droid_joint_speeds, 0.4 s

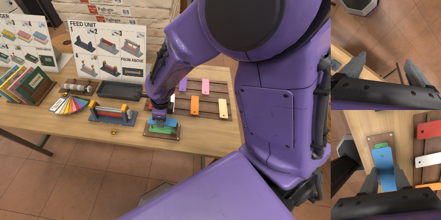R joints 157 -13 12 127 24 -34 136, 392 -155 89, 0 0 -100, 82 -57 0, 39. L joints 170 -10 -36 119 36 -70 -24, 371 416 254, 0 0 -100, 0 100 0, 94. Torso joints 718. Base. Head -27 56. Camera 113 -32 617, 50 -25 -83, -45 -89 0

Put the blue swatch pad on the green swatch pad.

[-0.08, 0.04, 0.04, 0.00, -0.17, 0.10, 0.13, 0.64, 0.00, 0.00, 0.00, 0.00, 0.00, 0.00, 0.00, 0.00, 0.000, 0.000, 0.000, 0.000, 0.00, 0.00]
